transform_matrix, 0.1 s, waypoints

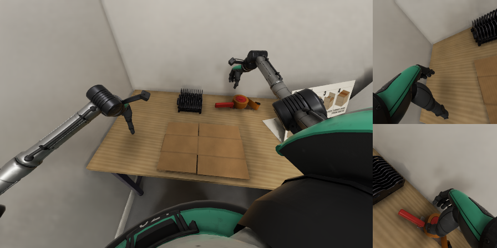R 607 -566 1003, 0 0 -100, 95 -30 0, 55, tips 15 12 124, 21 81 125, 4 82 125, -12 82 122, -28 84 109. L 506 46 1020, 0 0 -100, -100 0 0, 96, tips 15 12 123, 21 -106 124, 4 -106 125, -13 -107 122, -28 -104 102. Base. Camera 82 -30 1426, 60 -26 -76, -39 -92 1
right matrix: 0.304 0.953 0.000 0.607 0.953 -0.304 0.001 -0.566 0.001 0.000 -1.000 1.003; gripper: 0.055; thumb: 0.015 0.012 0.124; index: 0.021 0.081 0.125; middle: 0.004 0.082 0.125; ring: -0.012 0.082 0.122; little: -0.028 0.084 0.109
left matrix: 0.000 -1.000 0.000 0.506 -1.000 0.000 0.000 0.046 0.000 0.000 -1.000 1.020; gripper: 0.096; thumb: 0.015 0.012 0.123; index: 0.021 -0.106 0.124; middle: 0.004 -0.106 0.125; ring: -0.013 -0.107 0.122; little: -0.028 -0.104 0.102
base: 0.000 0.000 0.000

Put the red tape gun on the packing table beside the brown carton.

right matrix: 0.304 0.953 -0.002 0.608 0.953 -0.304 -0.003 -0.566 -0.003 -0.001 -1.000 1.002; index: 0.021 0.082 0.125; little: -0.027 0.084 0.109
